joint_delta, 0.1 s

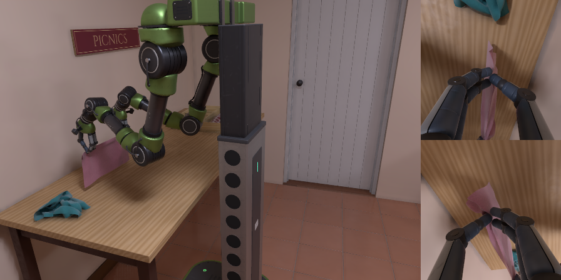R joints -16 15 105 -20 -79 -154, 606 -118 201, 10 0 -99, -97 24 -10, 0, tips 0 -7 145, 12 7 147, -12 8 147. L joints -14 14 107 -12 -76 -166, 604 116 201, 10 0 -99, 99 4 10, 0, tips 0 6 145, 12 -6 146, -12 -6 147. Torso joints 708. Base. Camera -497 1124 726, 40 -85 -34, -91 -41 -3

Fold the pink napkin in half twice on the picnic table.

R492506488457479564500t500514493i500487494m500488495 L498495502496508508500t500488494i500511495m500512494 B500500500
